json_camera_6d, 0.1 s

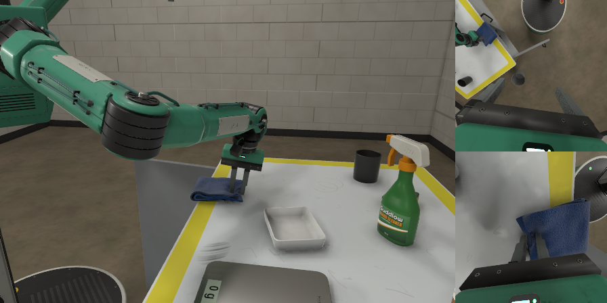R 28 105 935, -14 93 34, -98 -18 8, 20. L -164 -524 1115, 0 95 32, -58 -26 77, 110. Camera 763, 0 -95 -32
{"right": {"position": [0.028, 0.105, 0.935], "rotation": [-0.134, 0.319, -0.938, -0.981, -0.176, 0.080], "gripper": 0.020}, "left": {"position": [-0.164, -0.524, 1.115], "rotation": [-0.816, 0.187, -0.548, -0.579, -0.262, 0.772], "gripper": 0.110}}

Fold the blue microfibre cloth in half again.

{"right": {"position": [0.025, 0.108, 0.935], "rotation": [-0.134, 0.323, -0.937, -0.982, -0.169, 0.082], "gripper": 0.013}, "left": {"position": [-0.164, -0.524, 1.115], "rotation": [-0.815, 0.188, -0.547, -0.579, -0.262, 0.772], "gripper": 0.110}}
